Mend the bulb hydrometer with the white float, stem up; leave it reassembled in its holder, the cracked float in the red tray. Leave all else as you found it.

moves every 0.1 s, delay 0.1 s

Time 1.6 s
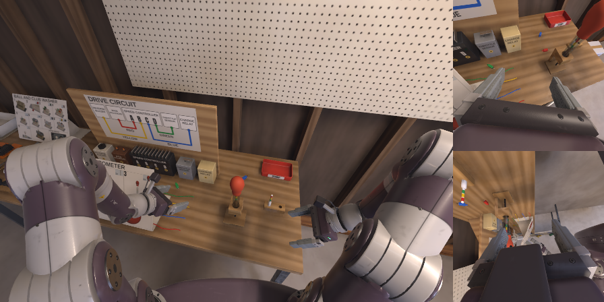C545 R557662322430570514482502402094e584556295 L456663352544567559576507436094e438559297

B514481541
B510486531
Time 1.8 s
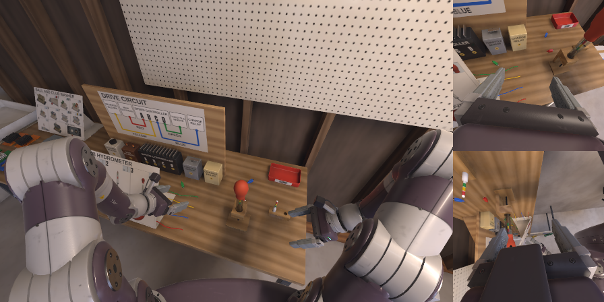C545 R557662321430570514482502402094e583556295 L456663352544567559576507436094e438559297

B506491519
hold
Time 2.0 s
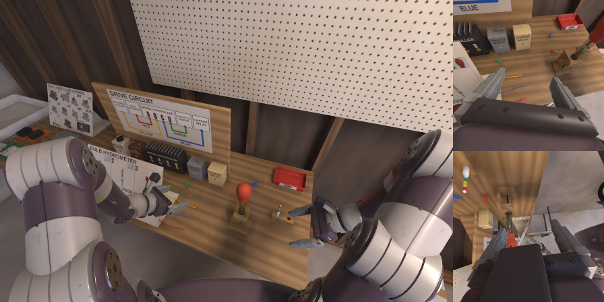C545 R557662321430570514482502402094e583556296 L456663352544567559576507436094e438559297

hold
hold
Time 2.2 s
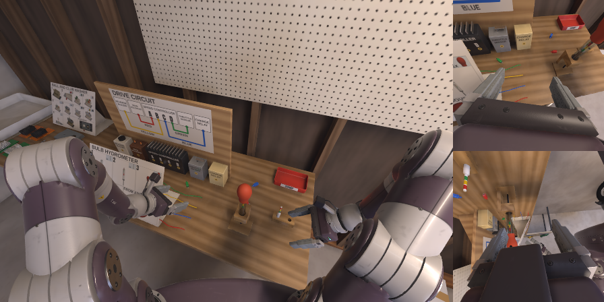C545 R557662321430570514482502402094e584556297 L456663352544567559576507436094e439559297

hold
hold
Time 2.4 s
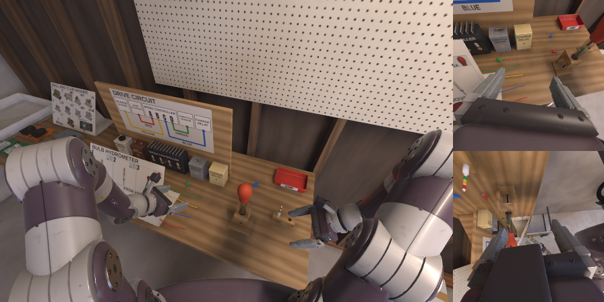C545 R557662322430570514482502402094e585556298 L457663352544567559576507436094e439559297

R500500500
hold
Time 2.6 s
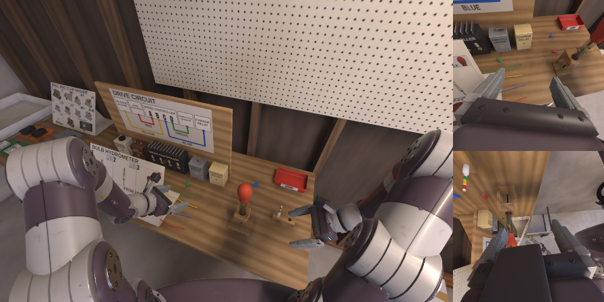C545 R557662322430570514482502402094e584556298 L457663352544567559576507436094e439559297

hold
R500500498500500499472
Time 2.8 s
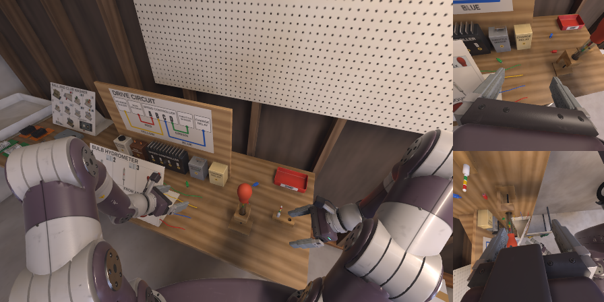C545 R557662322430570514482502402094e584556298 L457663352544567559576507436094e439559297

R505505497500499495500
R511511495501497491500
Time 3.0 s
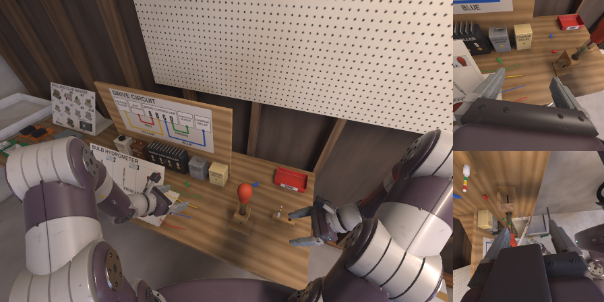C545 R558662321432572514482502402068e584556298 L457663352544567559576507436094e439559297

R517517492501495486500
R523521490501494481500
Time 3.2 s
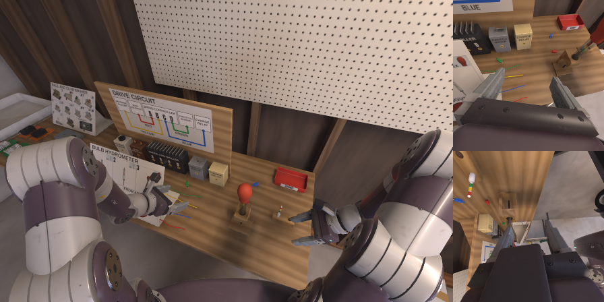C545 R561666320437577513485504401066e584556298 L457663352544567559576507436094e439559297

R526521489501494479500
R528520489501493479500
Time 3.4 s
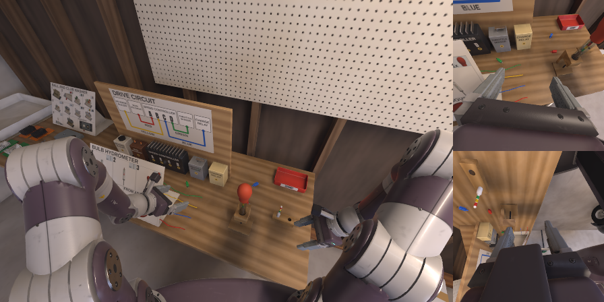C545 R566671318448585511491507401066e584556298 L457663352544567559576507436094e439559297

R529518491501493479500
R530516491500493478500
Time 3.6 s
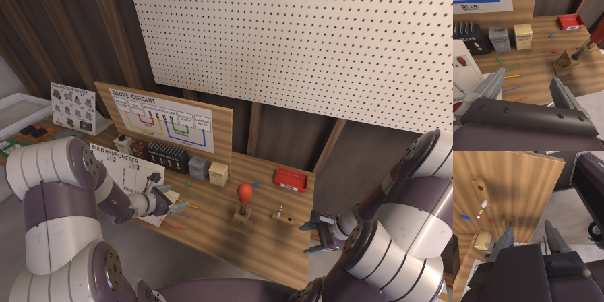C545 R572675316461592509497509400066e584556297 L457663352544567559576507436094e439559297

R531513492500493478500
R532511492500493479500
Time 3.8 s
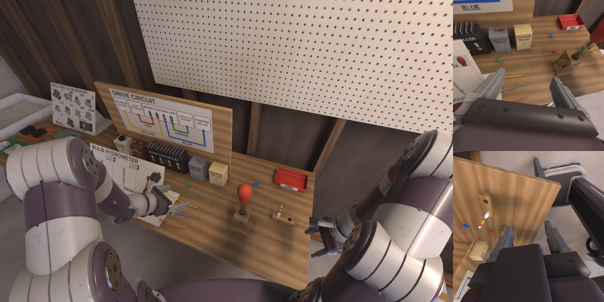C545 R577678315471595508502509400066e583556298 L457663352544567559576507436094e439559297

R533509492500493479500
R533506493500493479500
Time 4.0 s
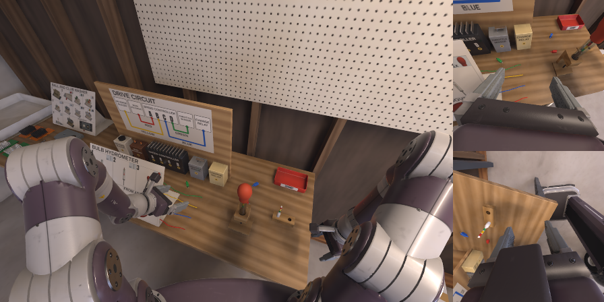C545 R586681313489599507510508401066e583556298 L457663352544567559576507436094e439559297

R532504494499493479500
R531503495499492479500
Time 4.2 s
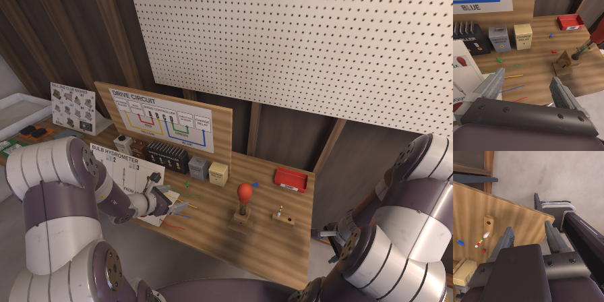C545 R593682312504600507516506401066e582557297 L457663352544567559576507436094e439559297

R528501497500490480500
R525500500500488482500
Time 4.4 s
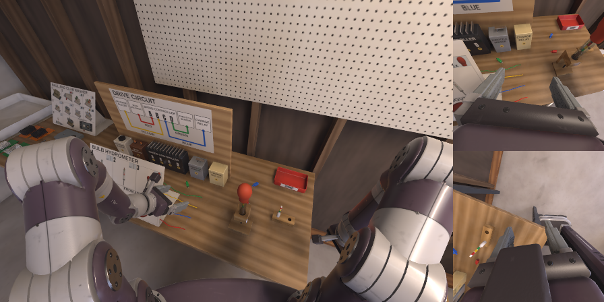C545 R600683311518598507523503403066e581558297 L457663352544567559576507436094e439559297

R520499503499486484500
R516499505500484486500
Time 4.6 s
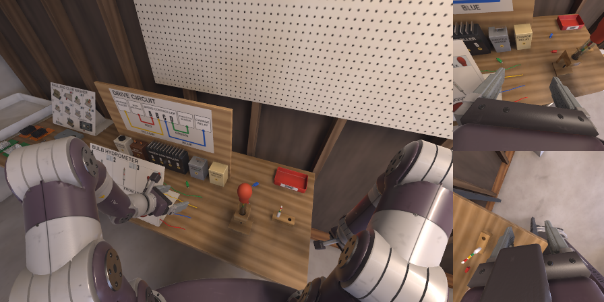C545 R605683312529595509532499405066e580560297 L457663352544567559576507436094e439559297

R511499508501483487500
R508499510501482488500e496509500 Le500500501
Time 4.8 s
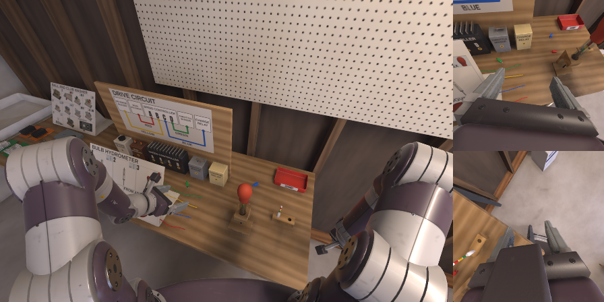C545 R608683313537592514544496410066e580562297 L457663352544567559576507436094e439559297

R504500513501481489500
R501501515502481491500
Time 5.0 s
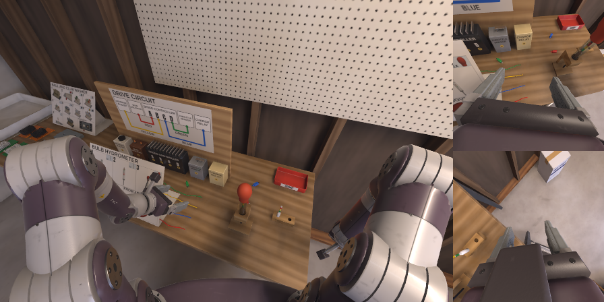C545 R610682316543588520555492417066e579563297 L457663352544567559576507436094e439558297

R497502516503481492500
R494503518503481493500
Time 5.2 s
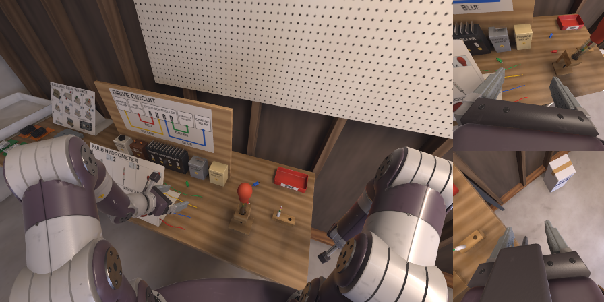C545 R610683320545585527566489426066e579565298 L457663352544567559576507436094e439558297

R490503519504480494500
R486504519505479495500
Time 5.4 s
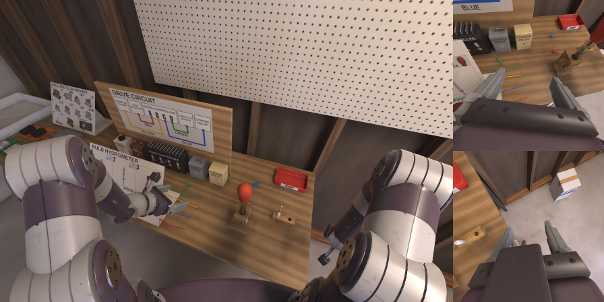C545 R609683323546583533573487433066e579567299 L457663352544567559576507436094e439558297

R482504519506480496500
R479505519506480497500
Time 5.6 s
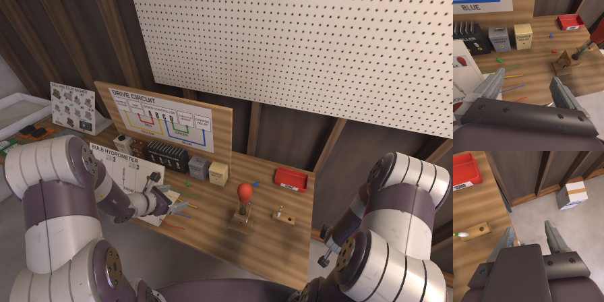C545 R605685329542579545584485448066e579570300 L457663352544567559576507436094e439558297

R475506519506480498500
R472506518507480499500
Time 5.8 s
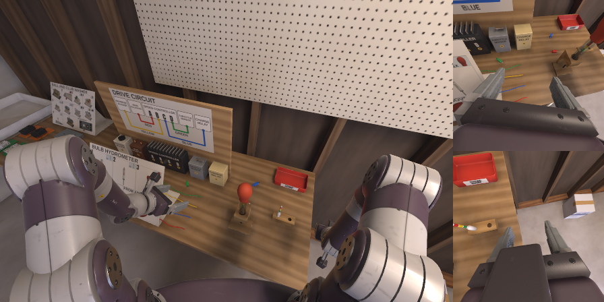C545 R600686333536576554591485460066e579573302 L457663352544567559576507436094e439558297

R469505517508480500500 L503498499500501500500
R466505515508480501500 L507497499500502500500
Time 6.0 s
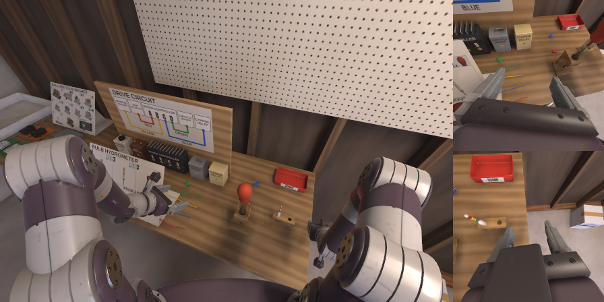C545 R594687337529572563595486473066e579576303 L457663352544567559576507435094e439558297

R464505513509480502500 L515495498499504501500
R462504511510480503500 L523492498498506501500
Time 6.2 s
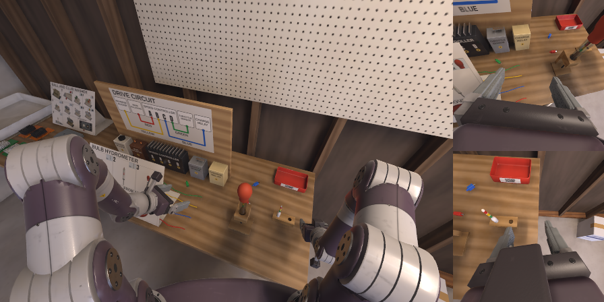C545 R586689341518569570598487487066e579580305 L459662352545568558575507434094e440558297

R462502509510480504500 L531490497498508501500
R460502507510481504500 L536488498498510501500
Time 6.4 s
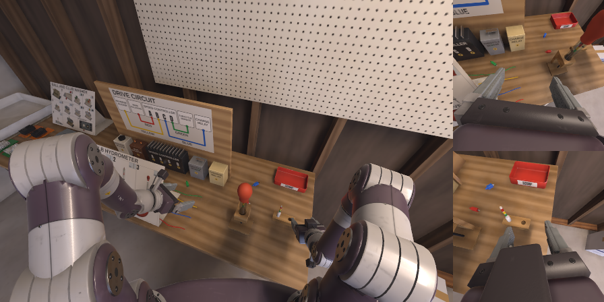C545 R578689343506564577599490501066e580584306 L465660352547569554571506430094e443556297

R459501505511482505500 L538487497498511501500
R458499503512482506500 L539486497498511501500
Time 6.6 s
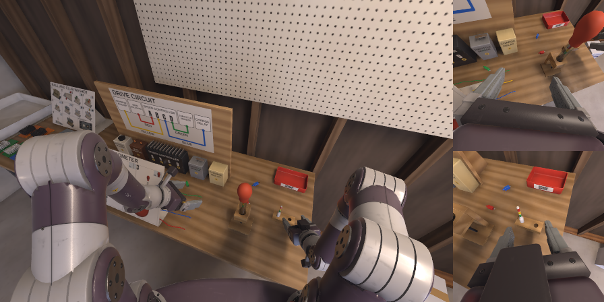C545 R569690345494558581599492513066e579588308 L473658352550571550566506425094e447554296

R458497500512482507500 L540486497497511500500
R460496497512483508500 L540487497497511500500
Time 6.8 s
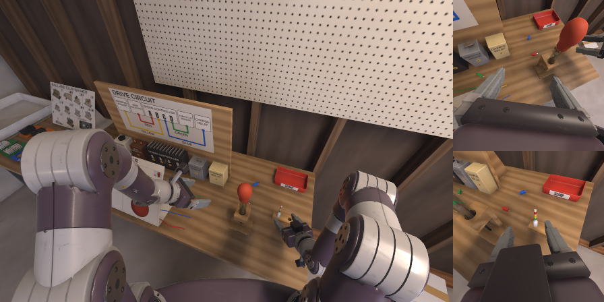C545 R560690346480550584596494526066e579593309 L481655351553572544560505420094e452552295

R460495495512483508500 L540486497498511501500
R461494492513484508500 L540486497498511501500
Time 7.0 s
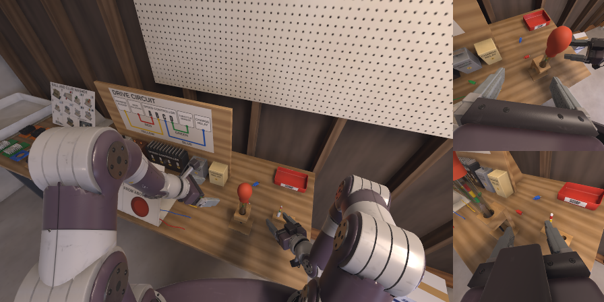C545 R551689345467541585593497537066e579598310 L490652351556573538553504415094e455550294

R462492489513484509500 L538487497497511500500
R464492487512485510500 L536488497497510501500
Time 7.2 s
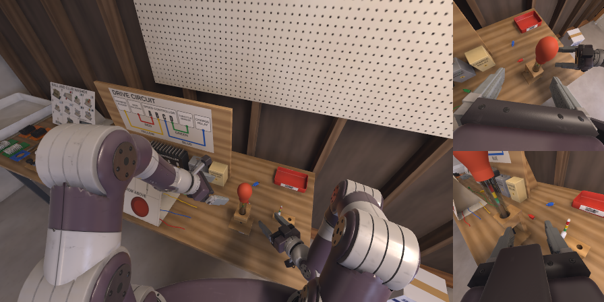C545 R543688343455531584588498548066e578603311 L499650351558575532546503411094e459549294

R472493488510488508500 L532488497498509501500
R480494490508491506500 L527489497499508500500
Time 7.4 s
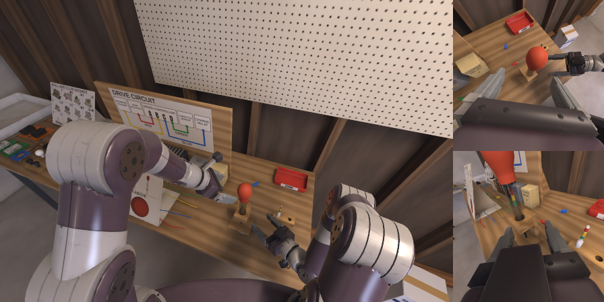C545 R536686341445521581582500557066e578608311 L506647350559576527539501408094e462548294

R488496494505495504500 L516493498499505499500
R495499497
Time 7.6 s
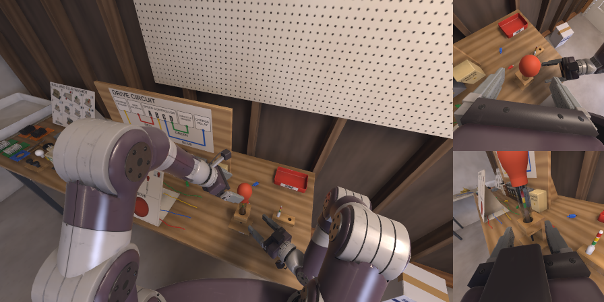C545 R532685339440515578579500561066e577612312 L511645350560576523535501406094e465547294

R499500499500499500500
hold
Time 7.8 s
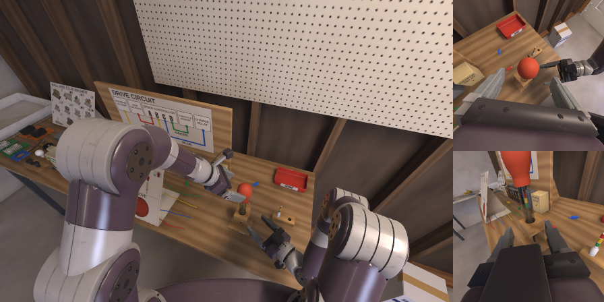C545 R531685339439514578579500561066e576613312 L512645350561576522534500406094e465548294

hold
hold
hold
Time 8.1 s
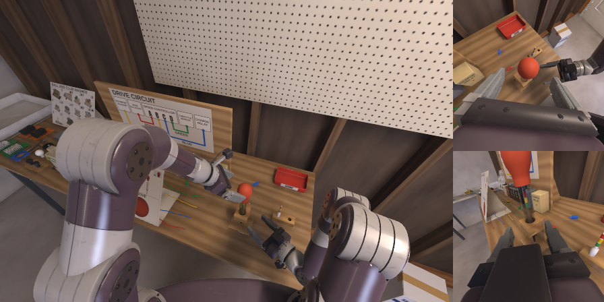C545 R532685339439514578578500562066e577613312 L512645350561576522534500406094e465548294

R499499499
L499499498
R499498499
L499499498
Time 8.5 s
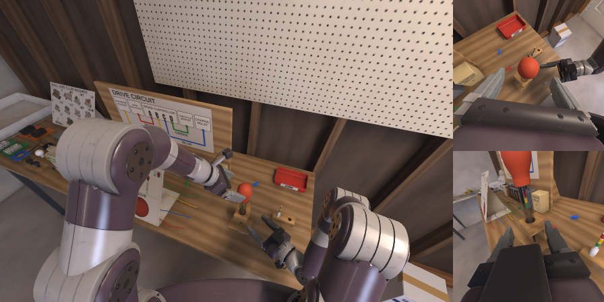C545 R532685339439514578578500562066e577613312 L512645350561576522534500406094e465548294

hold
hold
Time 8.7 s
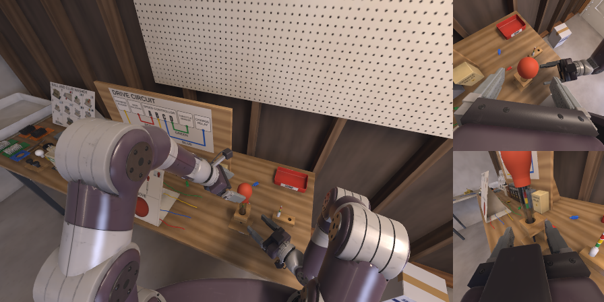C545 R532685339439514578578500562066e577612312 L512645350561576522534500406094e465548294

R494499505
R489500512 L500500499
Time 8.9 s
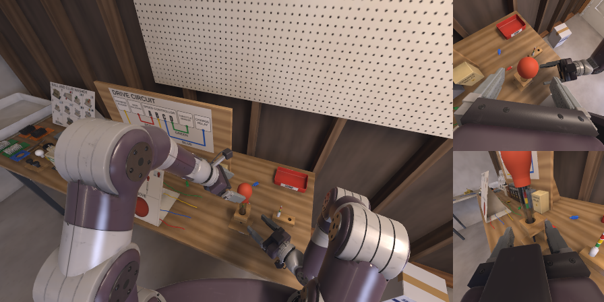C545 R531685339439514578579500562066e577612312 L512645350561576522534500406094e465547294

R484500520 L504505501
R479500526 L510512503
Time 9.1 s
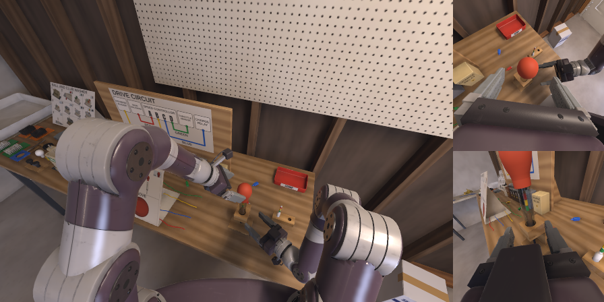C545 R528685343438514578578500562066e572612314 L512645350561576522534500406094e465548294

R477499528 L517521506
R479499527 L521525507500501500500
